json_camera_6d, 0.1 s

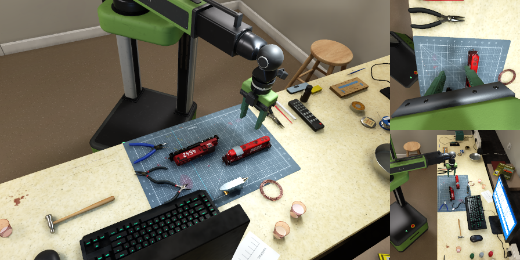R 193 -35 1024, -7 65 75, 68 59 -44, 57. Camera 829, 7 -66 -75
{"arm": {"position": [0.193, -0.035, 1.024], "rotation": [0.732, -0.480, 0.484, 0.678, 0.586, -0.445], "gripper": 0.057}}

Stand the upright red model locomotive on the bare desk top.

{"arm": {"position": [0.190, -0.003, 0.995], "rotation": [0.824, -0.388, 0.412, 0.562, 0.648, -0.514], "gripper": 0.055}}
